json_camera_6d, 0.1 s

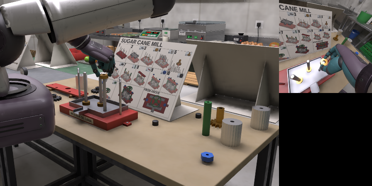R -124 -69 1016, 1 79 62, 100 -3 3, 14, tips 15 26 124, 16 64 126, 6 45 63, -10 42 56, -22 41 51. Base. Camera 391, 1 -96 -28
{"arm": {"position": [-0.124, -0.069, 1.016], "rotation": [-0.039, -0.615, 0.787, 0.999, -0.030, 0.025], "gripper": 0.014, "thumb": [0.015, 0.026, 0.124], "index": [0.016, 0.064, 0.126], "middle": [0.006, 0.045, 0.063], "ring": [-0.010, 0.042, 0.056], "little": [-0.022, 0.041, 0.051]}, "base": [0.000, 0.000, 0.000]}

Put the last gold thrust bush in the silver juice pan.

{"arm": {"position": [-0.124, -0.043, 1.023], "rotation": [-0.038, -0.615, 0.788, 0.999, -0.030, 0.025], "gripper": 0.000, "thumb": [0.017, 0.040, 0.121], "index": [0.017, 0.050, 0.121], "middle": [0.006, 0.045, 0.063], "ring": [-0.010, 0.041, 0.057], "little": [-0.021, 0.041, 0.051]}, "base": [0.000, 0.000, 0.000]}
